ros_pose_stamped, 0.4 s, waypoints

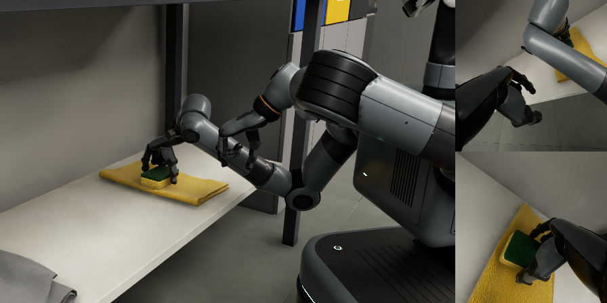R 483 -503 34, -1 0 -100, 59 -81 0, 51, tips 17 1 124, 28 92 125, 6 44 75, -13 40 67. L 357 -246 157, 0 0 -100, -91 40 0, 24, tips 17 -18 124, 26 -74 125, 6 -44 75, -13 -40 67. Camera 706 784 568, -29 -90 -33, -96 29 5
right_pose: {position: {x: 0.4829, y: -0.5032, z: 0.0341}, orientation: {x: -0.951, y: -0.309, z: 0.003, w: 0.001}}
right_gripper: {position: 0.0507}
right_thumb: {thumb_x: 0.0170, thumb_y: 0.0006, thumb_z: 0.1239}
right_index: {index_x: 0.0277, index_y: 0.0920, index_z: 0.1249}
right_middle: {middle_x: 0.0056, middle_y: 0.0436, middle_z: 0.0750}
right_ring: {ring_x: -0.0131, ring_y: 0.0405, ring_z: 0.0666}
left_pose: {position: {x: 0.3571, y: -0.2456, z: 0.1568}, orientation: {x: 0.546, y: -0.838, z: -0.002, w: 0.002}}
left_gripper: {position: 0.0243}
left_thumb: {thumb_x: 0.0166, thumb_y: -0.0184, thumb_z: 0.1239}
left_index: {index_x: 0.0260, index_y: -0.0742, index_z: 0.1252}
left_middle: {middle_x: 0.0056, middle_y: -0.0442, middle_z: 0.0750}
left_ring: {ring_x: -0.0131, ring_y: -0.0401, ring_z: 0.0666}

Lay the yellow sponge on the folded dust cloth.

right_pose: {position: {x: 0.4576, y: -0.4884, z: 0.1009}, orientation: {x: -0.951, y: -0.309, z: 0.003, w: 0.001}}
right_gripper: {position: 0.0509}
right_thumb: {thumb_x: 0.0170, thumb_y: 0.0007, thumb_z: 0.1235}
right_index: {index_x: 0.0276, index_y: 0.0921, index_z: 0.1247}
right_middle: {middle_x: 0.0056, middle_y: 0.0437, middle_z: 0.0746}
right_ring: {ring_x: -0.0132, ring_y: 0.0404, ring_z: 0.0667}
left_pose: {position: {x: 0.3570, y: -0.2456, z: 0.1572}, orientation: {x: 0.546, y: -0.838, z: -0.002, w: 0.002}}
left_thumb: {thumb_x: 0.0167, thumb_y: -0.0185, thumb_z: 0.1239}
left_index: {index_x: 0.0263, index_y: -0.0744, index_z: 0.1253}
left_middle: {middle_x: 0.0056, middle_y: -0.0435, middle_z: 0.0745}
left_ring: {ring_x: -0.0135, ring_y: -0.0401, ring_z: 0.0667}
